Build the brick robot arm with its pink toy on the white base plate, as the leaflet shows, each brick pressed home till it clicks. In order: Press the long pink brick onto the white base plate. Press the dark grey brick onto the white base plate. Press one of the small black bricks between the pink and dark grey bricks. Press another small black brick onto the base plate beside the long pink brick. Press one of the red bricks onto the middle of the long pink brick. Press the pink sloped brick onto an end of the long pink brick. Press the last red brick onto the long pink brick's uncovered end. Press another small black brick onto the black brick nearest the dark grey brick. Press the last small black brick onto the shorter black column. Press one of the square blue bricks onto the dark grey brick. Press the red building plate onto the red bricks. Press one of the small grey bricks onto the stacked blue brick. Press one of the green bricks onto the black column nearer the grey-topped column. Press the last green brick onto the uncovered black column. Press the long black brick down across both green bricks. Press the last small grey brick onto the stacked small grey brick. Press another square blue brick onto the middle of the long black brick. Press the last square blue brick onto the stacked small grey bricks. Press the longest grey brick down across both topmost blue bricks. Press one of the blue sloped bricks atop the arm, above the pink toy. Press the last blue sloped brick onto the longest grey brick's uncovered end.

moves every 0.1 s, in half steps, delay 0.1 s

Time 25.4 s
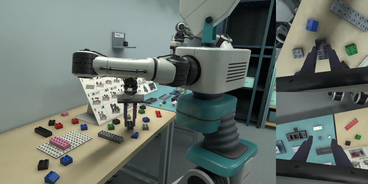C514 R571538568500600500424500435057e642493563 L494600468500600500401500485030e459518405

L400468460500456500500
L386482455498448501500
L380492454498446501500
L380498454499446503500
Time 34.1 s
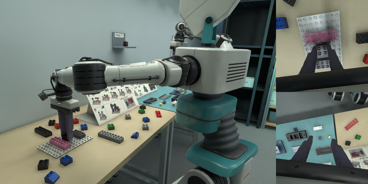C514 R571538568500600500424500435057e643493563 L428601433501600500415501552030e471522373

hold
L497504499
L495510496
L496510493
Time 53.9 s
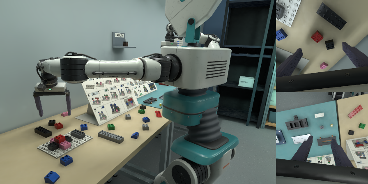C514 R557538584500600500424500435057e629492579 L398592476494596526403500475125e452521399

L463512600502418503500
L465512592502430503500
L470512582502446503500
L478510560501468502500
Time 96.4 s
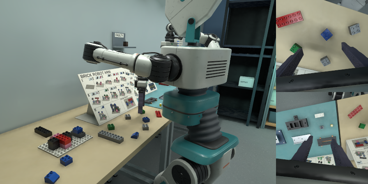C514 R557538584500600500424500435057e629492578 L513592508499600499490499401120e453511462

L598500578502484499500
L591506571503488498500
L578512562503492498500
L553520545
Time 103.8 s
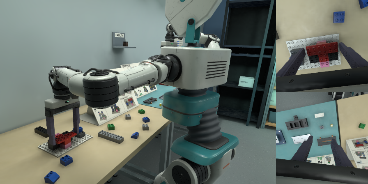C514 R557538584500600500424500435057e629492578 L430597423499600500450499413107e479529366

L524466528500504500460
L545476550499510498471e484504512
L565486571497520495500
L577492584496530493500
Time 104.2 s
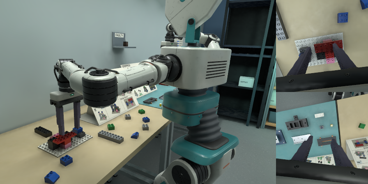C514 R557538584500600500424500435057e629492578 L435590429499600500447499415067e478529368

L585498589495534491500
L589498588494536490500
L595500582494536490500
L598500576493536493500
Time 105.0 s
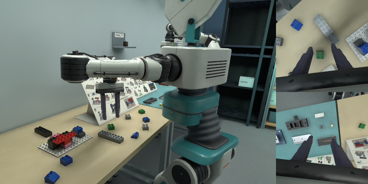C514 R557538584500600500424500435057e629492578 L476589462506599487412499453056e452518399

L620502534491536494500e473472651
L618506531492534495500
L608512527495528496500
L595520524495520496500
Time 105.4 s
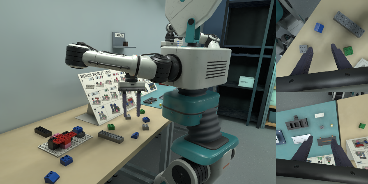C514 R557538584500600500424500435057e629492578 L501589470503598478402498478056e446512432

L565526518498510497500
L536526513
L515518505
L507506503501500497500
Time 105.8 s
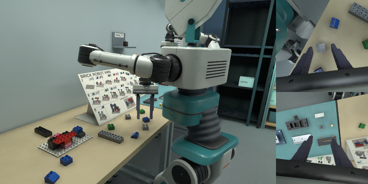C514 R557538584500600500424500435057e629492578 L515594474502597475401499488056e449514454

L501502502
hold
L500504500
L500518500
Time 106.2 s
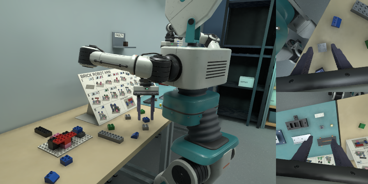C514 R557538584500600500424500435057e629492578 L516595474503597476401500488056e449515455

L501536502
L501544502
L501542502
L501528502
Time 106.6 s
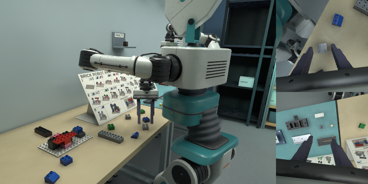C514 R557538584500600500424500435057e629492578 L516602474503597475401500488056e450519456

L500512500500500500460
L500504500500500500460
L500502500503500501460
L500500500503500501460e500492500
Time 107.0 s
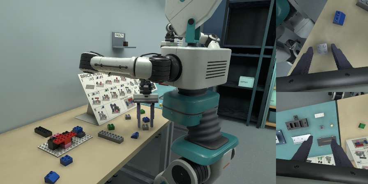C514 R557538584500600500424500435057e629492578 L516606474503597475401500488048e450522456

L500500500500500500469
hold
L500496500
L499478498
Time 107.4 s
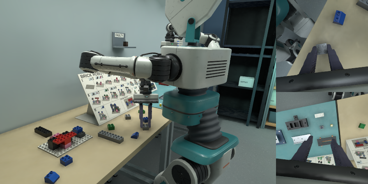C514 R557538584500600500424500435057e629492578 L516606474503597476401500488030e450521457

L493458497500502500500
L471438492500508500500
L445428482498514501500
L415442472498522501500
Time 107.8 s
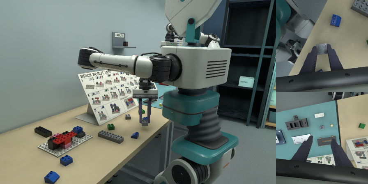C514 R557538584500600500424500435057e629492578 L513597474502597476400500491030e449516452

L394462465498528501500
L384478461498528501500
L380488461498530501500
L380496461498530501500
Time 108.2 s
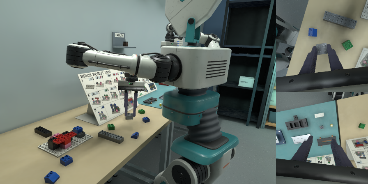C514 R557538584500600500424500435057e629492578 L489587466498597477401501511030e447514418

L380500461499530503500
L379502460499530503500
L379502460499530503500
L380504461498530504500
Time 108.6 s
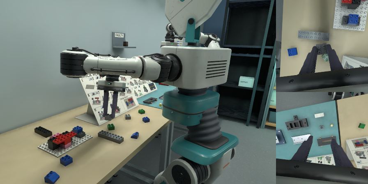C514 R557538584500600500424500435057e629492578 L467587458494597478405501531030e451517401

L383504462498528504500
L397506467499520503500
L415510472499512503500
L445518482
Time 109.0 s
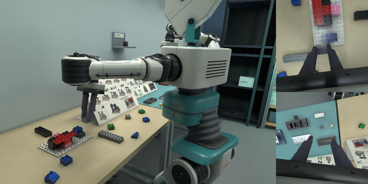C514 R557538584500600500424500435057e629492578 L443588451490597479412501548030e457520390

L470522490
L488516496
hold
hold
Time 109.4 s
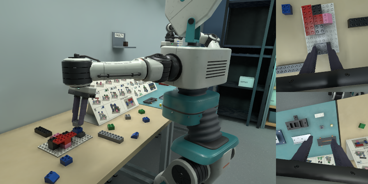C514 R557538584500600500424500435057e629492578 L435591448488597479413500550030e457521389

hold
L499492503498500501500
L499484503493500504500
L498486501483500510500
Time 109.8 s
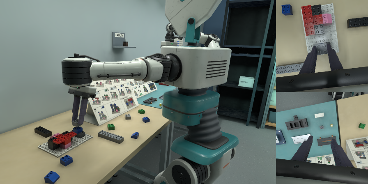C514 R557538584500600500424500435057e629492578 L435590448487597478413500550030e457521389

L499494498474500516500e475484551
L500504500479502511500
L500510500489502505500
L501510497497500502500
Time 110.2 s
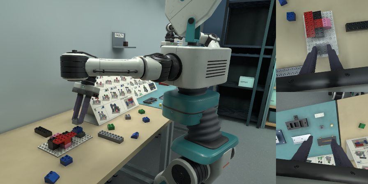C514 R557538584500600500424500435057e629492579 L435590448479591464414500551030e452519398

hold
L501500502500500500500
hold
L500498500
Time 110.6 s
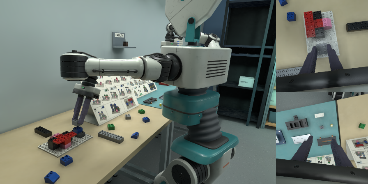C514 R557538584500600500424500435057e629492579 L435590448478590463414500551030e452519399

L500492500503500498500
L498488501507500496500
L501494502517498490500
L501502502525498487500
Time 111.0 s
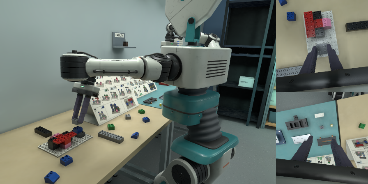C514 R557538584500600500424500435057e629492579 L435589448481592467414500551030e453519397

L500510500521498489500
L502516499510498494500
L500512500503500498500
hold
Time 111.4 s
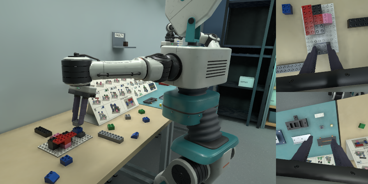C514 R557538584500600500424500435057e629492579 L435591448488597478413500549030e457520389

hold
hold
L499500498502500503500
L499502498504500507500
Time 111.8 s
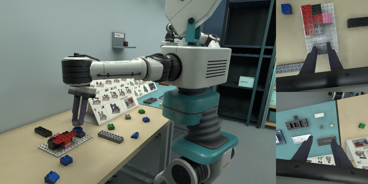C514 R557538584500600500424500435057e629492579 L435591448487597479413499549030e457521389

hold
hold
hold
hold
hold
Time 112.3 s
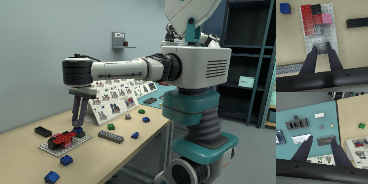C514 R557538584500600500424500435057e629492579 L435591448485597481413496549030e458521387

L499502498
hold
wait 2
L500504500
L500508500
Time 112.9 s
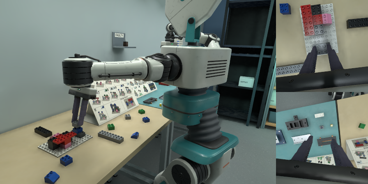C514 R557538584500600500424500435057e629492579 L435592448485597481413496549030e458521387

L502508499
L504504500
L501502502
L498502504
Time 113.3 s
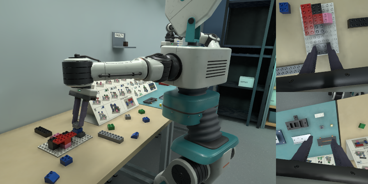C514 R557538584500600500424500435057e629492579 L435593448485597481413496549030e458521387

L498502501
L501502494
L502508496
L500514500
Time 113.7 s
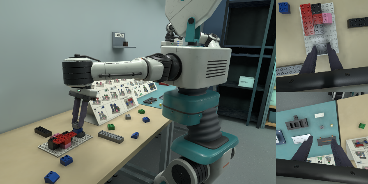C514 R557538584500600500424500435057e629492579 L435593448485597481413496549030e458521387

L499522503500500500500
L501526502
L500528500
hold
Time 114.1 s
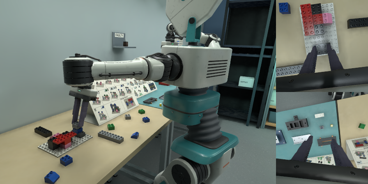C514 R558538584500600500424500435057e629492579 L435593448484597480413496549031e458521388

hold
L502514499496500500500
L502502499491502501500
L502500499
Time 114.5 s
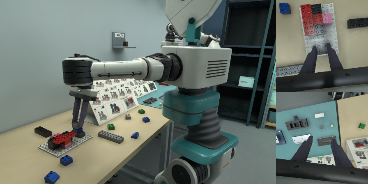C514 R557538584500600500424500435057e629492579 L435593448483596477414497550030e457521390

L501500502
L502500503
L501502506
L498502501
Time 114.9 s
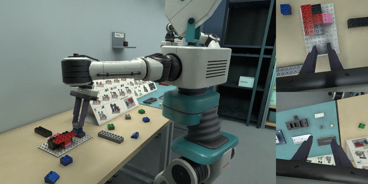C514 R557538584500600500424500435057e629492579 L435594448483596476414497550030e456521390

L495502496
L498502497
L506504501
L504508502
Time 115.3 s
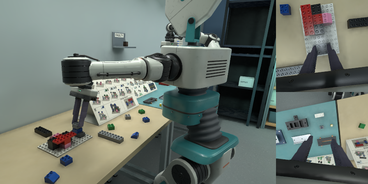C514 R557538584500600500424500435057e629492579 L435594448483596477413497550030e457521390

L500514500499500498500
L499520498
L499524498
hold
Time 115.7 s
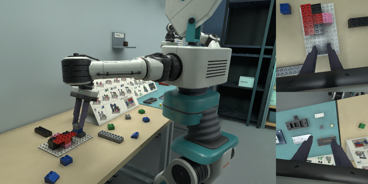C514 R558538584500600500424500435057e629492579 L435594448483596476413498550030e456521391

hold
hold
L499528498
L499534498
hold
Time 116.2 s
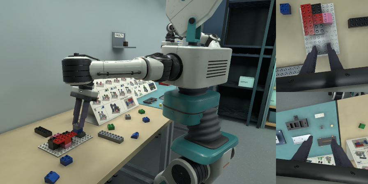C514 R558538584500600500424500435057e629492579 L435595448483596476413498550031e456521391

L499534498
hold
hold
L500518500502500499500
L500506500500500500514
